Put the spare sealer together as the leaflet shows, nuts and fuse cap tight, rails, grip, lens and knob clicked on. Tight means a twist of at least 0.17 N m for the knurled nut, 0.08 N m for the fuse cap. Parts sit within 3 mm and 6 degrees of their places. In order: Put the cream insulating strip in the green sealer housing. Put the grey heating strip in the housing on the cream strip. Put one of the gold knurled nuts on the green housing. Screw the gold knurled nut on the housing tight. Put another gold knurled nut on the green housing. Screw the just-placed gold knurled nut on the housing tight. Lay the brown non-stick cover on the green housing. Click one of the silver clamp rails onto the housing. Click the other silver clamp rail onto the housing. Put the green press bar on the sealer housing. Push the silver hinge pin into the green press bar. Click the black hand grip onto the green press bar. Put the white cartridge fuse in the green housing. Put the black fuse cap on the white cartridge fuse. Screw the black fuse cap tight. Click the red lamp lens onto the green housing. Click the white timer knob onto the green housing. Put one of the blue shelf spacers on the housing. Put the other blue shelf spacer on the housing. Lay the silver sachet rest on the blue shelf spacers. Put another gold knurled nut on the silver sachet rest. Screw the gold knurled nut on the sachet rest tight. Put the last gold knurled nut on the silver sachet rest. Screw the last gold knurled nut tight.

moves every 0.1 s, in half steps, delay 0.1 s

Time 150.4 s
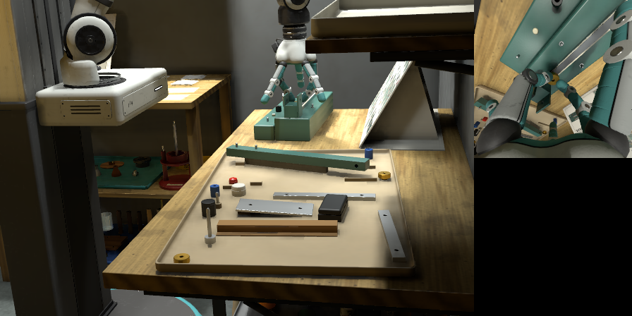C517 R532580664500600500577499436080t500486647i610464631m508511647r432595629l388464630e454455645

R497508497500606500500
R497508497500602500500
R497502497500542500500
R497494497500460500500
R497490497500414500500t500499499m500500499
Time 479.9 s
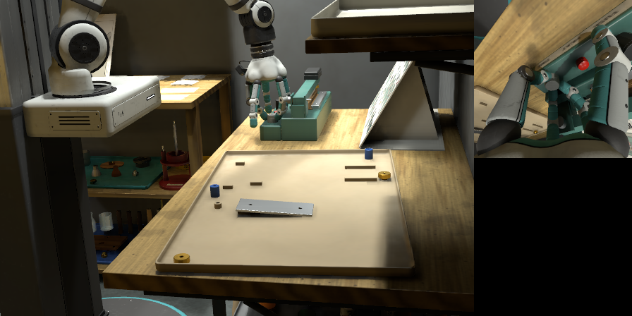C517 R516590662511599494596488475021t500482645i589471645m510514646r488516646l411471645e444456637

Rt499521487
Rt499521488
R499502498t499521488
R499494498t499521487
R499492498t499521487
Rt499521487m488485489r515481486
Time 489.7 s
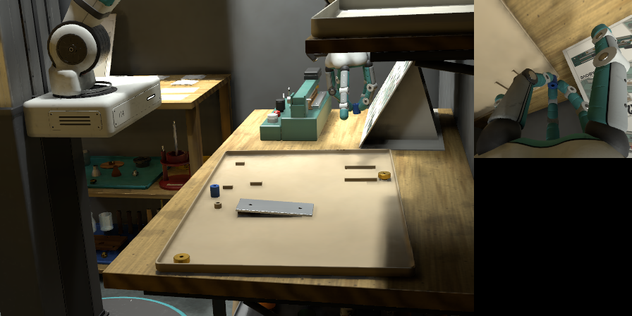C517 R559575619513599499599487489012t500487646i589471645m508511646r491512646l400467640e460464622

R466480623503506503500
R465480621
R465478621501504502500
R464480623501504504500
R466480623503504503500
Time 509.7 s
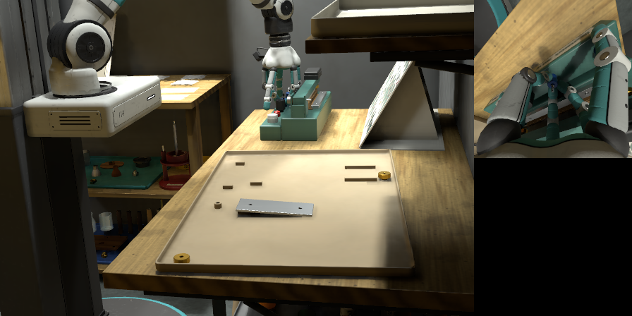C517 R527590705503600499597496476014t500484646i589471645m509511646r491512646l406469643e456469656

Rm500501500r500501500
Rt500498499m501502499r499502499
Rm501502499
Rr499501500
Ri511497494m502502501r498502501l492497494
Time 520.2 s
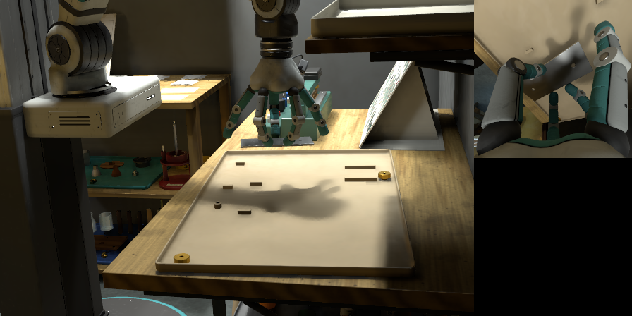C517 R513575558497600499508499400047t500468646i591470644m517527645r483526645l409470644e442456602

R509486629502470493500i498501501
R511486629502470493500
R510486627500472496500
R510486627500472496500
R509486629500470496500
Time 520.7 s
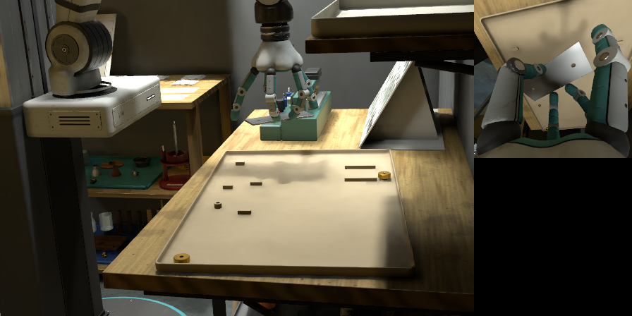C517 R517571594502600498535497406047t500468646i589471645m517527645r483526645l411471645e434451615

R509486629499470496500
R510486627498472494500
R510486627500472494500
R510486627500470496500
R511486629499470496500
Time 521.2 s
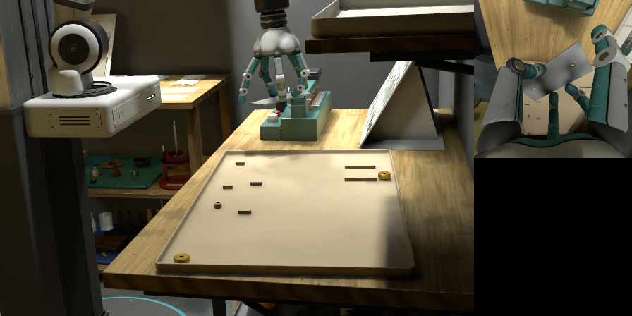C517 R521568629507600496559493420047t500468646i589471645m517527645r483526645l411471645e431450624

R511486629498472494500
R511486629498472494500
R510486627499470496500
R510486627497470497500
R510486627496472495500
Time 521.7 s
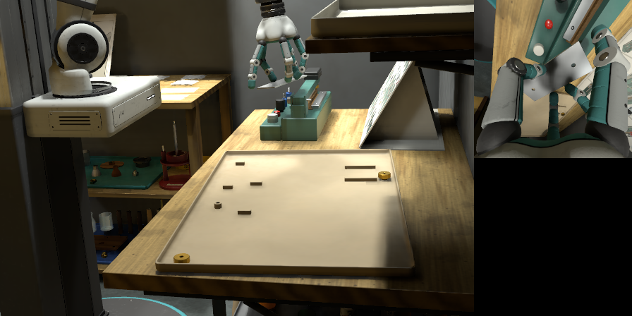C517 R524565664512599495578487439047t500468646i589471645m517526645r483526645l411471645e435452633

R511486629498472494500
R510484627497470497500
R510486627497470497500
R510488627496472495500
R508494621494474496500
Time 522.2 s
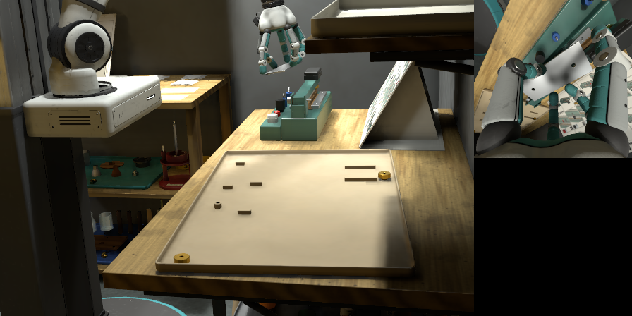C517 R528562696517598494590482461047t500468646i589471645m517526645r483526645l411471645e441456644

R507520600497478497500
R506552571499482496500
R503570535
R499574509
R497556497
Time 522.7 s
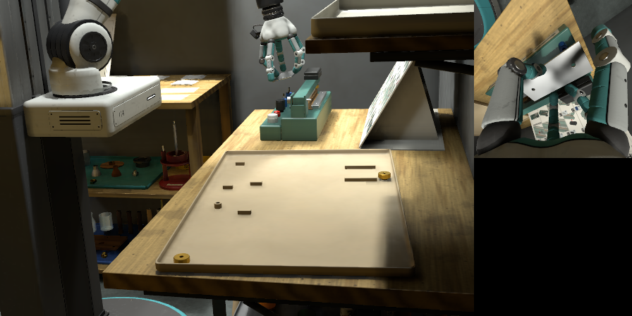C517 R530573717520598493595479476047t500468646i589471645m517526645r483526645l411471645e449466659

R496534495
R499512496
hold
R497498499
hold
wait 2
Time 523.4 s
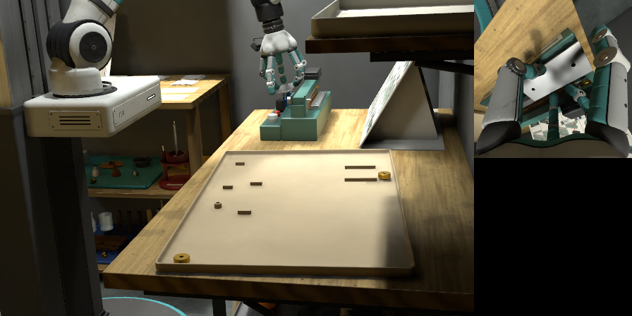C517 R530580716520598494595479476047t500468646i589471645m517526645r483526645l411471645e451469661

R499496496
hold
R497496497
hold
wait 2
R499506498
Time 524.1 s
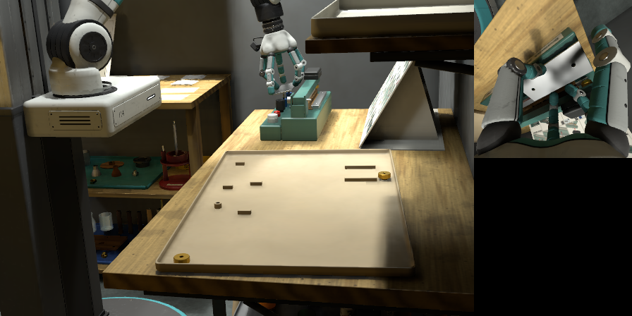C517 R530580716520598494595479476047t500468646i589471645m517526645r483526645l411471645e451468660

R499514498501500502500
R499518498
R497516499
R497508499
hold
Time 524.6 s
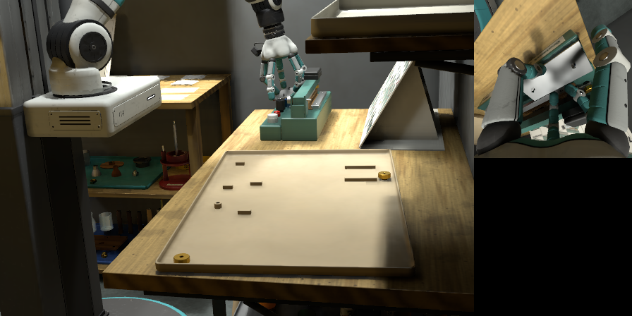C517 R530584716519598494595480476047t500468646i589471645m517526645r483526645l411471645e452470661

hold
Rt500507497i502499499m499495498r501495498l498499499
Rt500502499i511496494m502499500r498499500l489497494
Rt500495500i517494489m505504501r495504501l484495491
Rt500493501i520494487m506505502r494505502l482494488
Rt500492501i515495489m505506501r495506501l485495489
Rt500494501i509497493m503503501r497503501l490497492
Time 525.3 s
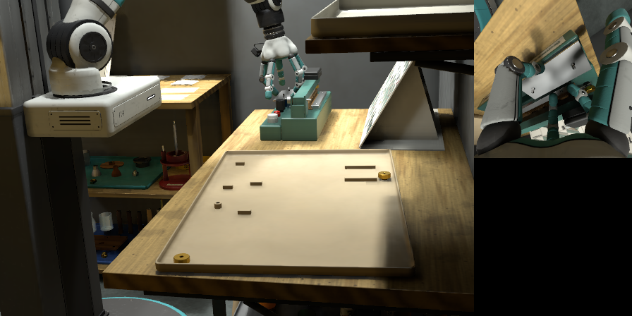C517 R530584716519598494595480476059t500462646i610464632m522530647r478530647l393465634e453470661

Rr499501500
Rt500499500
Rt500501500
Rt500502500
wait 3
R499478498
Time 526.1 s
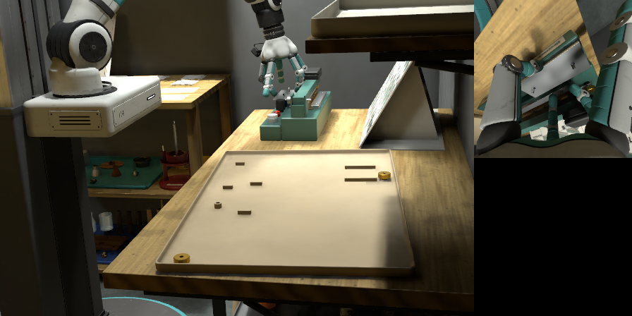C517 R530584716519598494595480476062t500461647i612464630m523531647r477531647l387463629e453470661

R499458498
R497450499
R497456499
R497472499
hold
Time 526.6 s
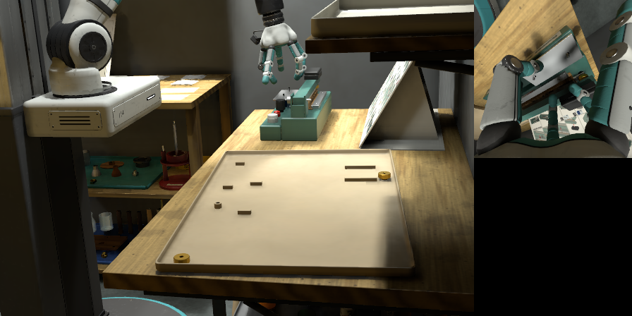C517 R530575716519598494595480476062t500461647i612464630m523531647r477531647l387463629e450467659

hold
R497470499t500502500m498498500r501498500
R497436499t500506500m496495500r503495500
R497410499t500509500m494493500r505493500
R498402494498498501500t500510500m494491500r507491500
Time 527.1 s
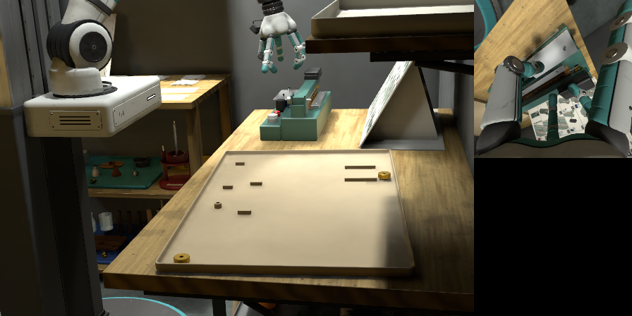C517 R530566716519598494595480476055t500465647i612464630m521529647r479529647l387463629e448465657

R497406471497488499500t500505500m497495500r504496500
R496424439495478498500t500504500m497496500r503496500
R494468406490466497500t500506498m496495498r503496498l501500501
R493512383489456498500t500502500m499498500r501498500l500499500
R493534372486454497500i501500499l500500499
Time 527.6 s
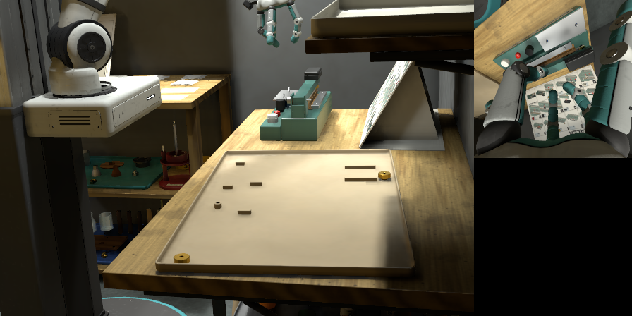C517 R529549701522597493597478497035t500475646i612463630m515521646r485521646l387464629e439456647

R491536373486454497500
R491536373486452497500m500501500
R493536372486452497500l498499498
R500534371484454498500i502499498l498499498
R507534373483456496500
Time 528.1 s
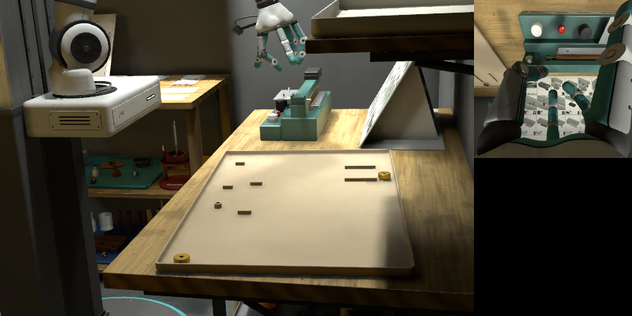C517 R527559666528596493588478543036t500474647i611464631m515521647r485521647l390464632e430450633

R516534374483456496500l496499496
R523534375483456496500i501500499
R532532376484458498500
R539530378482460498500
R548530381481462496500
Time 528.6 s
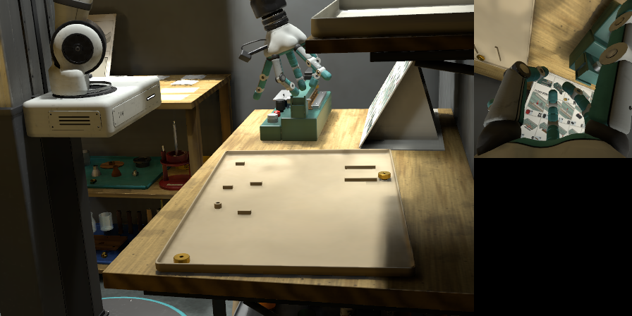C517 R534569631533594492562484577036t500474647i612464630m515521647r485521647l390464632e430450625

R553530383483464496500i502499498
R557528381484464498500
R557528381484464498500
R558528383481466496500i501500499
R558528383481466496500
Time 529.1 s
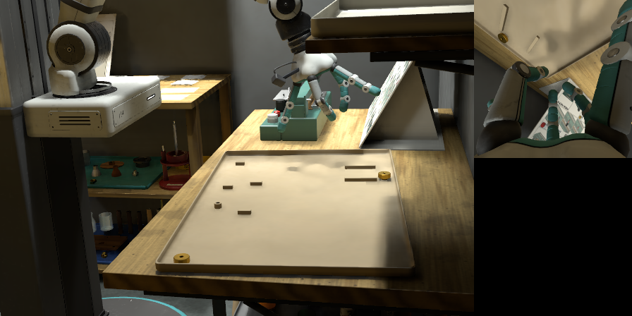C517 R548578599538592491531497595036t500474647i613463629m515521647r485521647l390464631e444455617

R558526383481464496500
R557528386482466498500
R554528396488468507500
R547528411492472518500
R530524445500484528500
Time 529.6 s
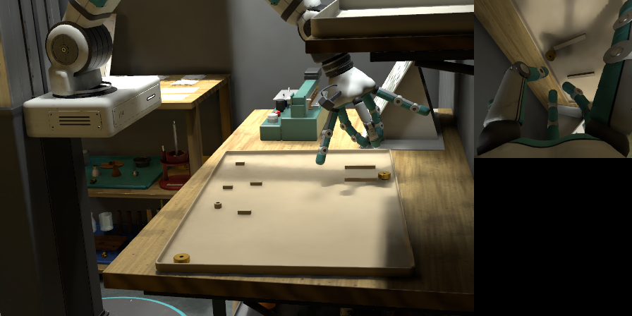C517 R564587567536593492496511599036t500474647i613463629m515521647r485521647l390464631e463469601

R513516478504494533500
R506510493507498534500
R504510499507500534500
R502510499507502529500
R500506500505500524500
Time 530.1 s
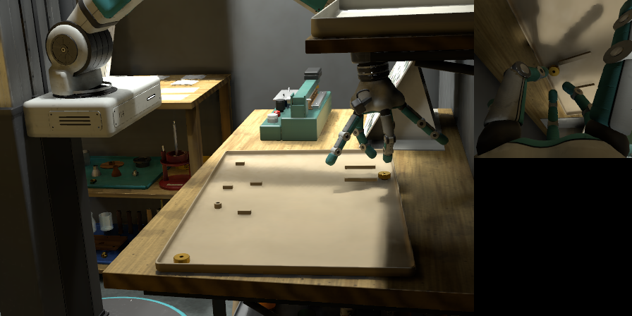C517 R565591564506600498491502600036t500474647i613463629m515521647r485521647l390464631e475484597

R498502501503500514500
R498500501
hold
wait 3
R500500500
hold
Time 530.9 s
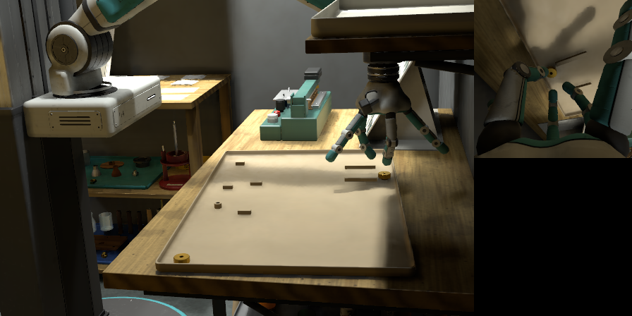C517 R565591564500600500491500600036t500474647i613463629m515521647r485521647l390464631e478487596

hold
hold
R498512501500494500500
R500528500500490500500
R500530500500492500500
R499522498
